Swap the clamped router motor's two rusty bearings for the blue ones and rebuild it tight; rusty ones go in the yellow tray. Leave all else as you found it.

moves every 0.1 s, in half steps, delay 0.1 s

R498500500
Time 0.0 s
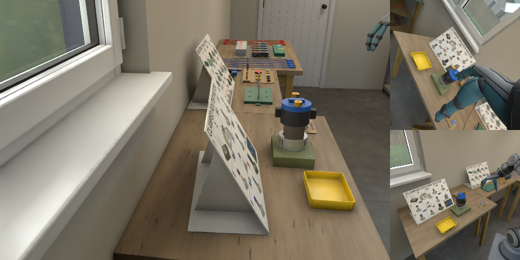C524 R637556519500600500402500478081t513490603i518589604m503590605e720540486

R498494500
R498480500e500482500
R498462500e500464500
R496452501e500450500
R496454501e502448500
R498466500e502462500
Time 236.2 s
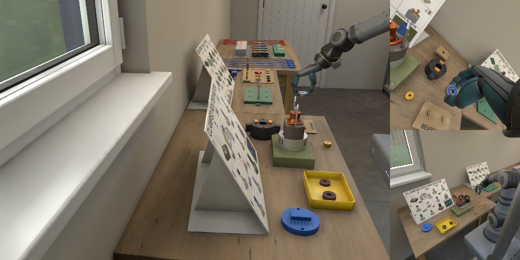C524 R592604560500600501405500533023t513521604i519555606m503556605e669527506

R454442390498492501500
R453448388498490501500
R452456384500488500500
R452470384500488500500
R453488388499488498500
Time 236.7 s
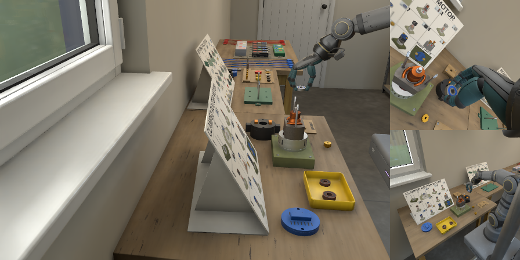C524 R582592536500600501403500526023t513521604i519555606m503556605e676527499

R460508405497486500500t502515496
R468528429498486501500
R481542457498488501500
R490546480
R496536495
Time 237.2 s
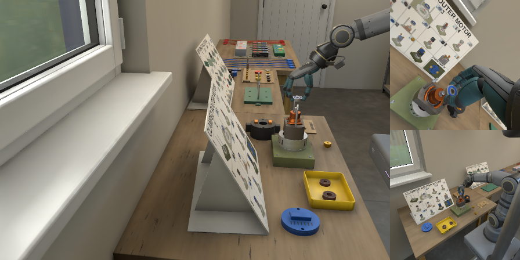C524 R575596519500600500401500517023t513521604i519556606m503556605e675527498

R498520501
hold
hold
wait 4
R498502501497500502500
R497502502494500502500
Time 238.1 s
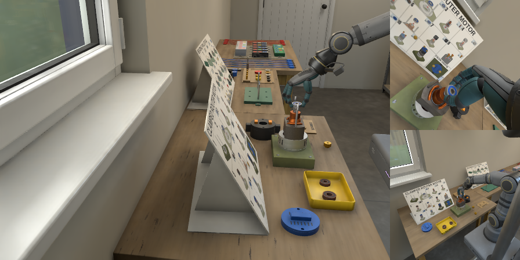C524 R575600518500600500401500516023t513521604i519556606m503556605e673527499

R497506502
R497508502
R498510501
R500508500
hold
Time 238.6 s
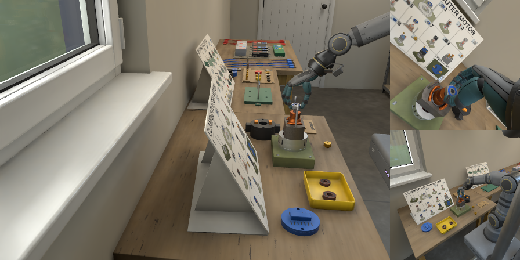C524 R575601518499600497401499516023t513521604i519556606m503556605e672527500

Rt503515496i498489496m500496499
hold
R500502503
hold
hold
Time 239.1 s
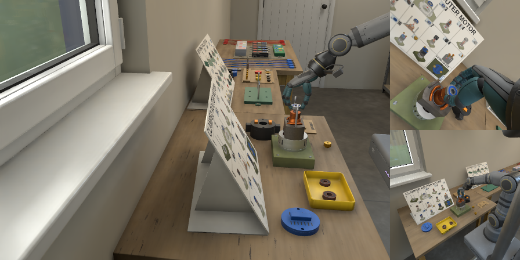C524 R575602518499600497401499516023t514521604i517556605m503556605e672527500

Rt501511497i500491498m501497499
R498500501t500504499i500497499m500499499
Rt500499500i500501500m500501500
R498498501t500499500m500501500
R498492501t500498500i500502500m500502500
R498486501503500500500t500498500i500502500m500503500
R498480501504500499500t500495500i500507500m500506500
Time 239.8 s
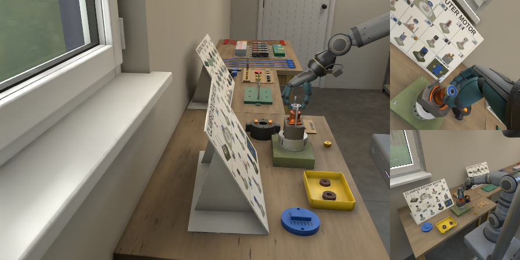C524 R575601518499600497401500516027t514518604i518558605m503558605e672527500

R500480500506500498500i500506500m500506500
R500486500t499497500
Rt499499500
R500498503
hold
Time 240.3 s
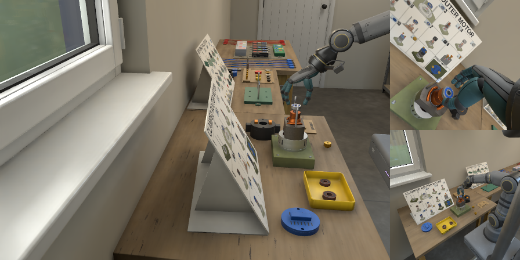C524 R575598518500600500401500516038t513514604i518565605m503565605e673527499

hold
hold
Rt500503500i500497500m500498500
Rt500509500i500491500m500492500
Rt500512500i500487500m500489500
Rt500511500i500491500m500488500
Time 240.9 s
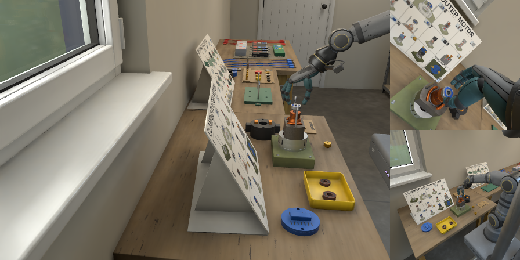C524 R575598518500600500401500516028t513519604i518559606m503560605e673527499

Rt500503500i500494499m500495500
Rt500502500i500497500m500496500
Rt500501499i500497499m500499499
Rt501514495i500490496m500495498
Rt500502500i501500500m500499500
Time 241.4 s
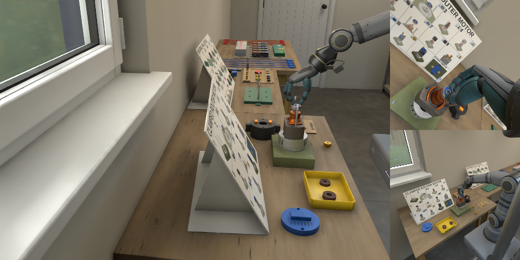C524 R575598518500600500401500516012t513526604i518550605m503551605e673527499

Rt501508498i500495499m500497500
Rt502517493i499489496m501494498
Rt500497502i500502501m500501501
Rt499492503i500507502
R500502503494500499500
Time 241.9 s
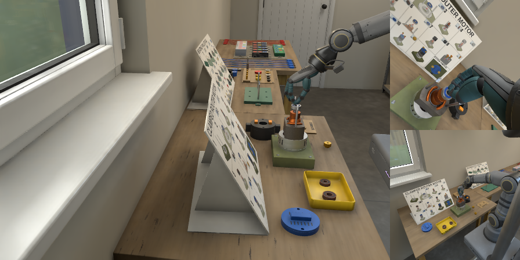C524 R575598518500600500401500516000t513535603i518546604m504547604e673527499

R501506504492500499500
R501514504492500499500i500501500m500501500
R501522502
R501530502
R501534502
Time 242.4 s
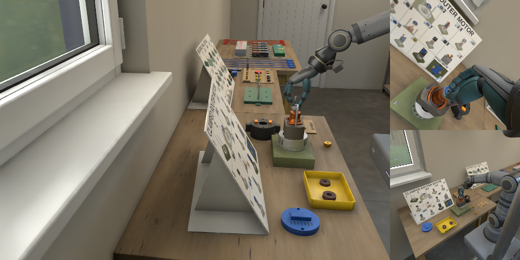C524 R575599519500600496401500516009t513529604i518550605m503549605e673527500

R501534502m500502501
hold
Rm500503502
hold
Ri500501501m500504502
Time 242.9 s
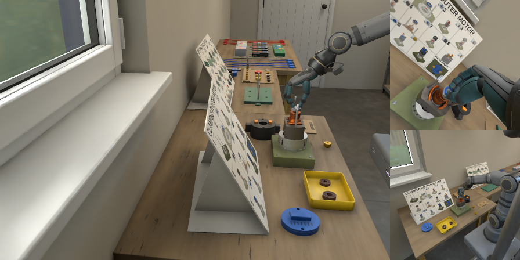C524 R575600519499600496401500516009t513528604i518550605m503549604e672527500

R500522500
R500510500t499499501m500504503
R500498500t499499501m500504503
R500502500m500505503
R500512500
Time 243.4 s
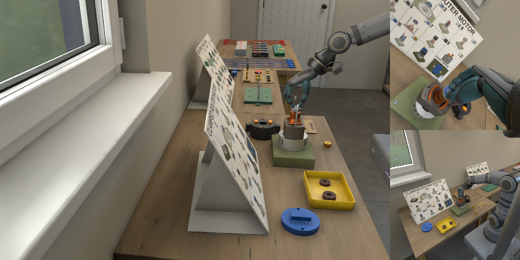C524 R575600519500600496401501516010t513528605i518551606m504549605e672527500

R500522500
R500528500
R500528500t501501499m500505502
Ri500499500
Rm500505502
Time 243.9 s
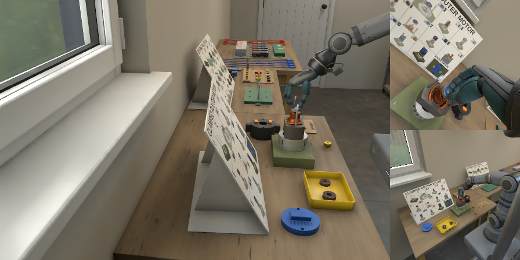C524 R575601519499600496401499516010t512528605i518551606m504550605e672527500

hold
Rt501502500
R503524500
R503512500t501503500m500506503
R500498500
R500486500i499499499m499506502
R500476500t501502500
R501478502t500499500m499500500
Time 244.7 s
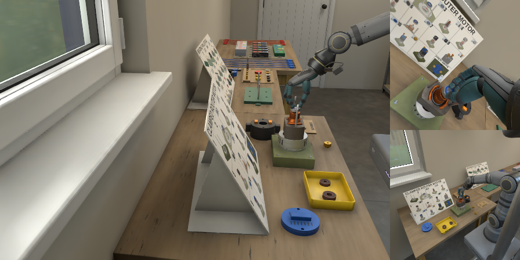C524 R575600519500600496401501516010t513529604i518550605m504553607e672527500

Ri500501500m500496498
R498496501
Rm501497499
hold
hold
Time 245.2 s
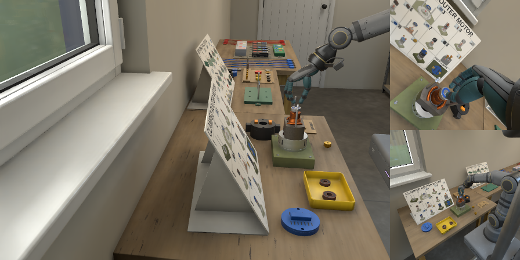C524 R575597519500600496401501516010t513528604i517551605m503551605e673527500

hold
R498492504500494500500t500494500i501506501m500506500
R496488508500488500500t500488500i501512501m500512500
R488498528501474502500t500484500i500516500m500516500
R479516550501462502500t500482500i500517500m500517500
R468536575501456502500t500482500i500517500m500517500
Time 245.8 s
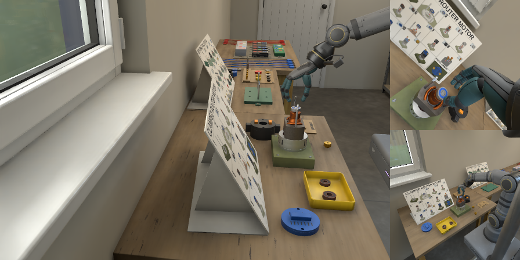C524 R574596521500600496400501506037t513515605i518564606m504564606e672527501

R460548594501454502500t500482500i500517500m500518500
R457554603504456502500t500482498i500517498m500518499
R456558606504458502500t500482495i500517495m500518496
R458562605502460503500t500487494i500512494m500513495
R460566601502458503500t500492496i500507496e407554583
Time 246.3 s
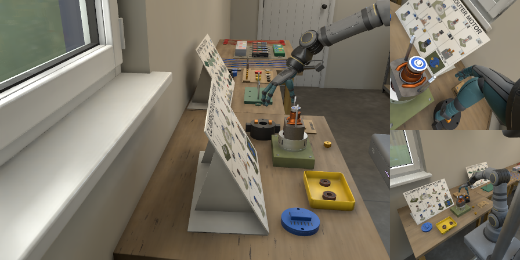C524 R566607541501600498404501474081t513487602i518592603m504592604e653529511

R463572592502456503500
R467574581504454502500
R478568555503460500500
R488556531501470502500
R495536511501484502500
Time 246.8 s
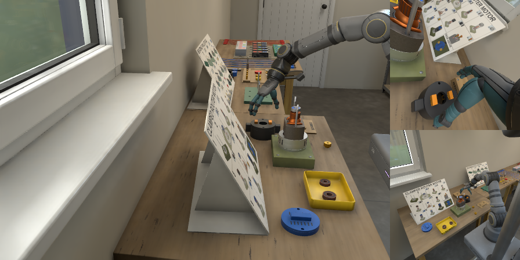C524 R559622558501600499417500445081t513482599i518596600m503597601e634543528

hold
hold
hold
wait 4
R500512500
R498526501
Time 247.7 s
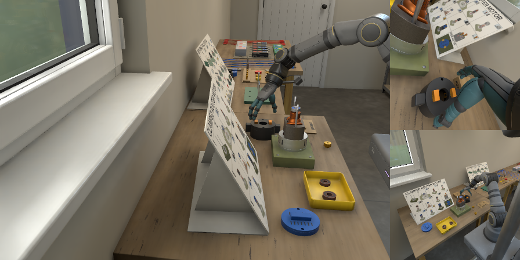C524 R558625559500600500419500441081t513482599i518596600m503597601e632546531

R498538501
R498542501
R500540500
R500536500
R500522500
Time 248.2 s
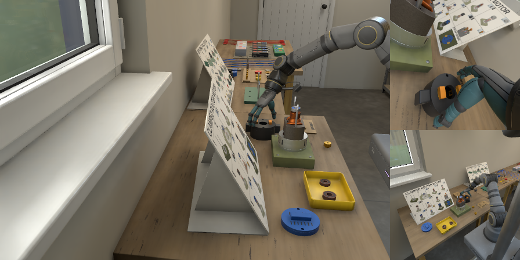C524 R558632559500600500419500441081t513482599i518596600m503597601e630549533

hold
hold
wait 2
Rt497502501i500490504m500489503
Rt498510504i500486504m500487503
Rt499508504i500486504m500488503
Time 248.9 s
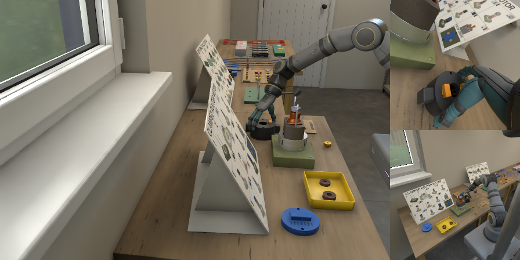C524 R558635559500600500419500441081t512482599i518596600m503597601e630550533

Rt501511504i500493503m500489502
Rt500511503i500488502m500489501
Rt500514503i500486502m500488501
Rt500514503
Rm500490500
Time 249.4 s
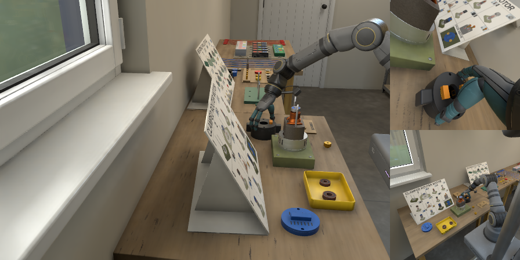C524 R558635559500600500419500441081t511487602i518584604m504584605e630550533

R500502500
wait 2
R500498500
R500492500
R500484500
R500472500
R500464500
R500460500
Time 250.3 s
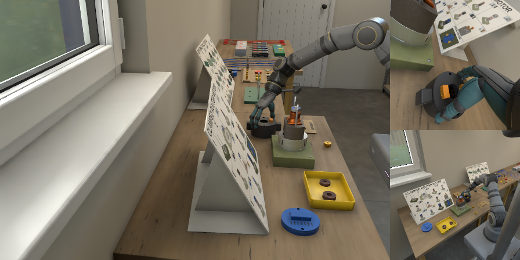C524 R558633559500600500419500441081t511487602i518584604m504585605e631549533

R500470500
hold
hold
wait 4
R502496499
hold
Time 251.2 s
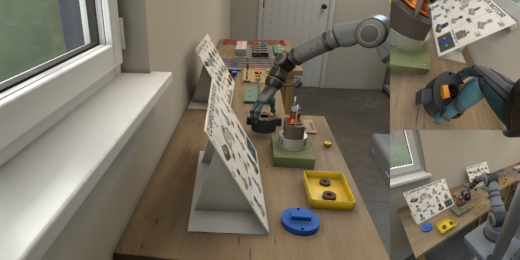C524 R558628559500600500419500441081t512487602i518584604m504585605e632547532

hold
hold
R500476500
R499448498
R500414497
R501390494
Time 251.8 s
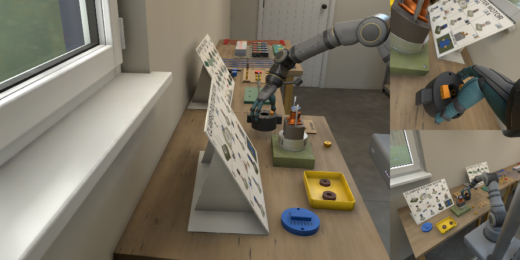C524 R559624559500600500419500441081t512487602i518584604m504585605e633546531

R505376489
R509370481
R513372471
R517376458
R522386442
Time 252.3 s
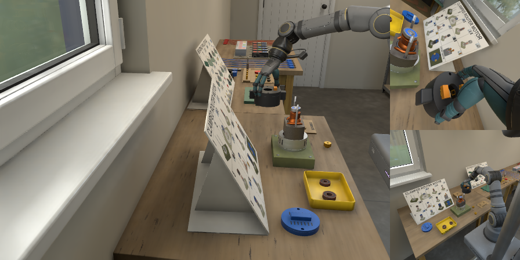C524 R560599556500600500419500441081t512487602i518584604m504585605e639539525

R529400424
R538424406
R543448392
R545478385
R545502385
